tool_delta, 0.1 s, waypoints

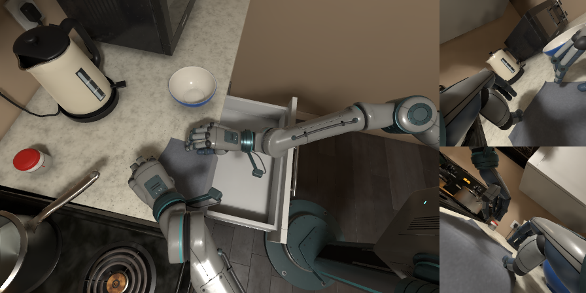R -47 540 221, -77 64 2, -64 -77 2, 30, tips 15 25 122, 21 70 123, 4 70 123, -12 70 119, -28 72 108. L -140 503 143, -28 89 35, 58 45 -68, 30, tips 15 -25 122, 21 -70 123, 4 -70 123, -13 -70 119, -28 -72 108. Camera 1480, 4 92 39, 100 -5 0

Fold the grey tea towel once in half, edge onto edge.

R500498503499500500511t499489502i500500500m500499500r500500500l500500500 L542517527500500500501t500501501i500500500r500500500l500500500
